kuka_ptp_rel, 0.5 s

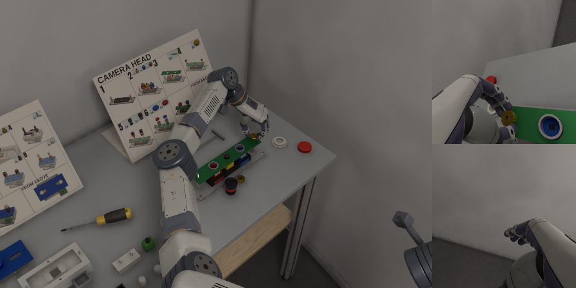R joints 117 13 -83 93 -100 96 -101, 519 42 275, 0 0 -100, 100 0 0, 96, tips 15 -12 123, 21 106 124, 4 106 125, -13 107 122, -28 104 102. L joints 55 84 -38 41 111 -88 -74, 410 740 82, 2 0 -100, -87 49 -1, 18, tips 16 -30 124, 24 -63 125, 7 -62 125, -10 -43 56, -22 -42 51. Torso joints 605. Base. Camera -17 -206 1097, 21 67 -72, 95 -30 0

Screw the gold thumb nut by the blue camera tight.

R: PTP_REL {A1 0.02, A2 0.03, A3 0.02, A4 0.05, A5 0.02, A6 0.02, A7 0.02}
L: PTP_REL {A1 -0.88, A2 0.17, A3 0.57, A4 0.37, A5 0.17, A6 0.30, A7 0.85}
L: GRIP(3.4)
L: SET_thumb({thumb_x 0.3, thumb_y 11.0, thumb_z 3.4})
L: SET_index({index_x 1.5, index_y -3.8, index_z 0.5})
L: SET_middle({middle_x 0.6, middle_y -2.8, middle_z 1.8})
